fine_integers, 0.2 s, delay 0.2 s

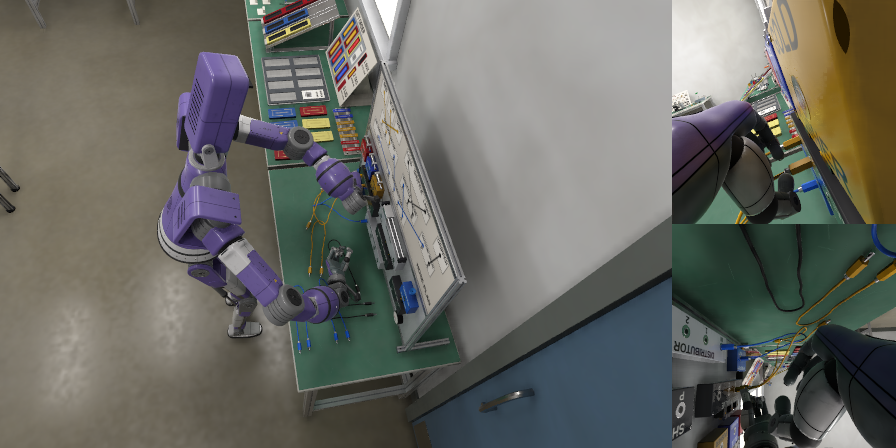R 457 -150 146, 52 76 39, -32 60 -73, 6, tips 18 32 106, 18 62 107, 6 44 74, -10 41 66. L 551 102 159, 27 34 -90, 3 -94 -34, 9, tips 18 -30 107, 18 -64 108, 7 -43 74, -10 -40 66. Base. Camera 153 -886 1576, 17 50 -85, 98 -19 8
45662,-15034,14576,-9452,6855,396,626,1771,3160,10623,1791,6218,10734,605,4354,7430,-1009,4059,6597,55070,10233,15929,-27645,212,-3871,885,1758,-2989,10669,1789,-6414,10773,658,-4334,7374,-972,-4019,6599,0,0,0

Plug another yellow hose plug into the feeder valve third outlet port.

45657,-15025,14617,-9452,6850,391,659,1738,3093,10666,1846,6283,10767,609,4380,7494,-1009,4076,6621,49562,8823,19261,-27967,1554,-3804,859,1780,-2946,10586,1763,-6465,10850,658,-4339,7389,-972,-4040,6554,-11,1,0
